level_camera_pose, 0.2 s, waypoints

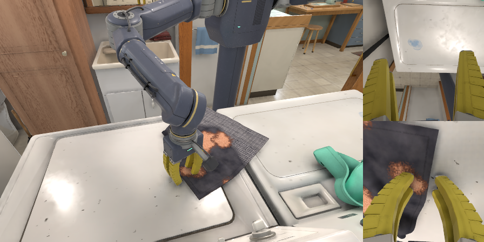R 2 480 343, 0 100 0, -82 0 -57, 37. L 743 211 553, 0 100 0, -94 0 -35, 110. Camera 497, -1 63 77, 100 1 0
R501620336500600500418500443037 L686553388500600500406500465110

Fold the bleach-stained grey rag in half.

R501621337500600500417500444000
